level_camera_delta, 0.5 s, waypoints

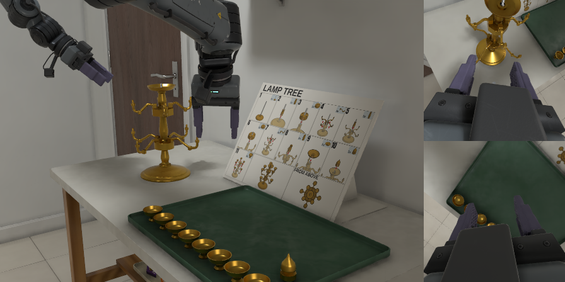R 6 233 1005, 0 94 34, 100 3 -9, 64. L -313 160 1388, 76 64 -5, -7 0 -100, 60. Base. Camera 450, -1 25 97, 100 2 0

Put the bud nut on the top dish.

R546541405485508502494 L500500500 B500500500
